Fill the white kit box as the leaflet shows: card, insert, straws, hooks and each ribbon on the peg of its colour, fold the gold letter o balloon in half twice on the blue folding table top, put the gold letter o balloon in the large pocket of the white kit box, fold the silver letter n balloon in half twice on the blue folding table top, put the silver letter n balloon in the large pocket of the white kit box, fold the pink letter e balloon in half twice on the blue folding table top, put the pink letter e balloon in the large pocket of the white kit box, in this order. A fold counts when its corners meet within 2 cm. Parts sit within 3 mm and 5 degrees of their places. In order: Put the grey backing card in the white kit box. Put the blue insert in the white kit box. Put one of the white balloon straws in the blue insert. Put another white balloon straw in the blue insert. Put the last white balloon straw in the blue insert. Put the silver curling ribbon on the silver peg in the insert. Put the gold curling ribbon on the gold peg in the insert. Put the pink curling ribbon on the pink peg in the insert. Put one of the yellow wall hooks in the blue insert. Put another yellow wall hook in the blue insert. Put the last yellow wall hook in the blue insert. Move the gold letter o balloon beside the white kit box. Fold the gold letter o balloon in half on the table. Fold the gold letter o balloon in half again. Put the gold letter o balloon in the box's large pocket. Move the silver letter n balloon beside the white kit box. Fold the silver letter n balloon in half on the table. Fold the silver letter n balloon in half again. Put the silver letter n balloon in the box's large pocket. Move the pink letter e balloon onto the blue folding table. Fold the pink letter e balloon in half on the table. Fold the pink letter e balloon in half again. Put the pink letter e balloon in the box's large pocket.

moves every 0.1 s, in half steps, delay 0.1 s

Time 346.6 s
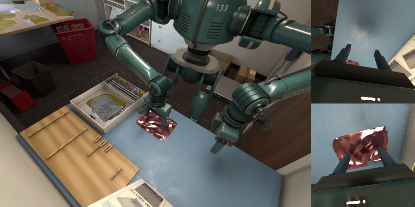C548 R513648350500600500420500561082e463573402 L563619311500600500454500411070e632543331

R502522499500500500500
R500516500
R500510500
R500506500500494500500
R501506502500486500500
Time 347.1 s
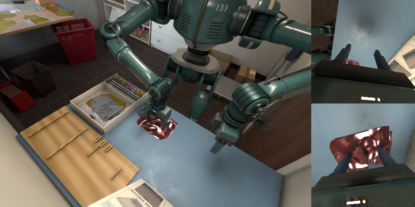C548 R513652350500600500419500559082e464575402 L563619311500600500454500411070e632543331

R502506503500476500500
R505506504500466500500
R508506505500454500500
R509506507500444500500
R511506510500438500500
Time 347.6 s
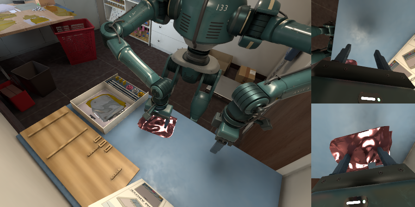C548 R515652350500600500404500527082e465574401 L563619311500600500454500411070e632543331

R513506511502438499500
R513506511502440499500
R512506509500440500500
R515506510500438500500
R516506511502438499500
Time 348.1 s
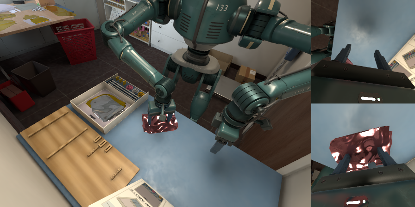C548 R518652352500600500404500471082e466573400 L563619311500600500454500411070e632543331

R515506514502438499500
R515506514500440500500
R517506513500440500500
R517506513502438499500
R517506513502438499500
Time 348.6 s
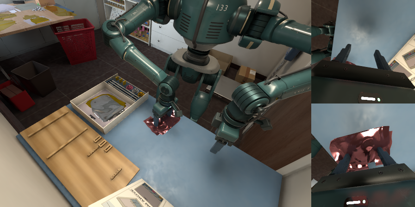C548 R523652355500600500435500424082e467572398 L563619311500600500454500411070e632543331

R517506513500440500500e508488490
R520506514500440500500
R518506515502438499500
R518506515502438499500
R518506515500438500500
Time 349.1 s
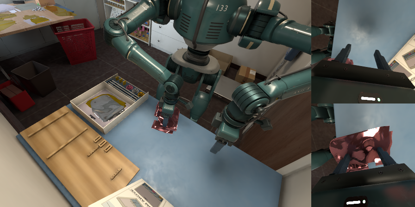C548 R528652359500600500487500401081e469569396 L563619311500600500454500411070e632543331

R521506516500440500500
R518506515502440499500
R518506515502440499500
R521506516500440500500
R521506516500438500500
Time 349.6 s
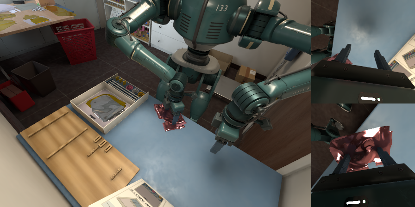C548 R533652362500600500542500409081e472568394 L563619311500600500454500411070e632543331

R518506515500440500500
R517506513500448500500
R513506511500458500500
R510506508502470499500
R508506505502482499500
